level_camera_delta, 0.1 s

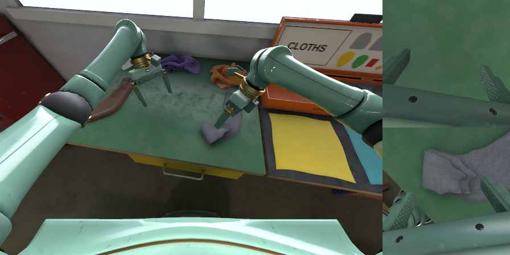R 126 401 295, -35 93 -12, 64 33 70, 104. L -137 404 409, 26 91 -33, -77 -1 -64, 109. Base. Head 0 57. Camera 1280, 0 84 54, 100 0 0

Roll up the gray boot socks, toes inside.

R495507498497515492503 L500500500 B500500500 E501500
